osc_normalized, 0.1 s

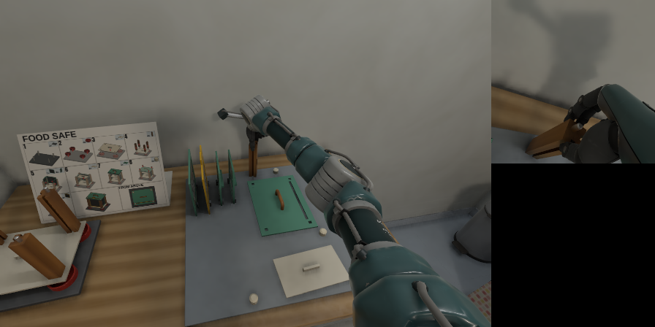R 758 -370 158, 0 0 -100, 84 -55 0, 18, tips 15 31 124, 23 64 125, 5 64 124, -10 41 58, -21 41 52. Base. Head -25 40. Camera 132 -41 668, 69 -33 -65, -43 -90 0

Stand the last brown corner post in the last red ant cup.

[0.000, 0.000, 0.000, 0.000, 0.000, 0.000, 0.92, 0.000, 0.000, 0.000, 0.000, 0.000, 0.000, 0.000, 0.000, 0.000, -0.006, 0.004, -0.009, -0.002, 0.006, -0.004, 0.000, 0.000, 0.000, 0.000, 0.000]
